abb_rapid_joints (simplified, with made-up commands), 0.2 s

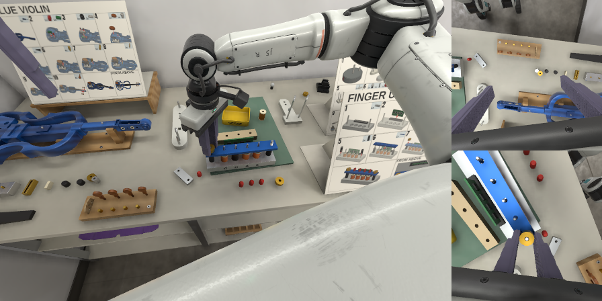R joints 98 29 -102 100 -84 81 -148, 451 -103 105, 0 0 -100, -61 79 0, 27. L joints 112 37 -81 81 -75 114 -131, 483 219 346, 0 0 -100, 0 100 0, 128. Torso joints 401. Base. Head -22 53. Camera 139 -28 511, 56 -22 -80, -37 -93 0
T_ROB_R: MoveAbsJ [97.8,28.9,-102.0,99.6,-84.5,80.8,-148.3], v10, fine, tool0;
T_ROB_R: g_MoveTo 26.6;
T_ROB_L: MoveAbsJ [111.9,36.7,-80.6,80.9,-74.9,114.5,-131.0], v10, fine, tool0;
T_ROB_L: g_MoveTo 128.0;
Set_torso [400.5];
Set_base [0.0,0.0,0.0];
Set_head [-21.9,53.0];

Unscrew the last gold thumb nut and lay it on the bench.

T_ROB_R: MoveAbsJ [97.6,29.0,-101.9,99.8,-84.7,80.8,-153.5], v10, fine, tool0;
T_ROB_R: g_MoveTo 22.6;
T_ROB_L: MoveAbsJ [112.0,36.7,-80.6,80.8,-74.9,114.5,-131.0], v10, fine, tool0;
Set_base [-0.1,-0.1,0.0];
